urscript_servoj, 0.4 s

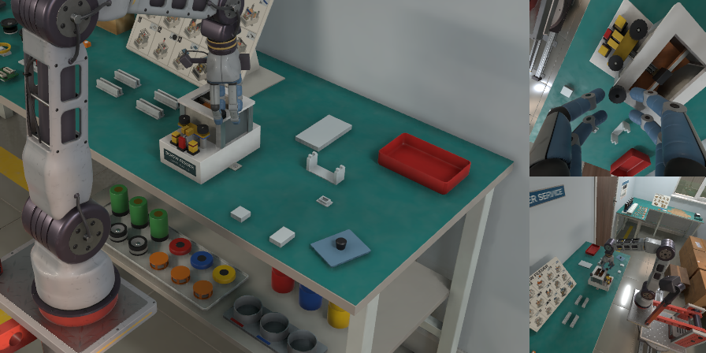R joints 3 0 113 -3 65 -38, 728 -39 153, 4 -6 -100, 81 59 0, 35, tips 18 -25 147, 18 25 147, -18 24 146, -18 -24 147. Torso joints 156. Base. Camera -389 -1053 1100, 62 51 -59, 64 -76 2
servoj([0.0605, -0.0027, 1.9636, -0.0605, 1.1354, -0.6683])
rq_move(185)
set_thumb([0.018, -0.025, 0.147])
set_index([0.018, 0.025, 0.147])
set_middle([-0.018, 0.024, 0.146])
set_ring([-0.018, -0.024, 0.147])
set_torso([0.156])
set_base([0.000, 0.000, 0.0000])

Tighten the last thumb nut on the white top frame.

servoj([0.0608, -0.0036, 1.9650, -0.0412, 1.1194, -1.0057])
set_thumb([0.018, -0.026, 0.147])
set_index([0.018, 0.026, 0.147])
set_middle([-0.018, 0.025, 0.147])
set_ring([-0.018, -0.025, 0.147])
set_base([0.000, 0.000, -0.0004])
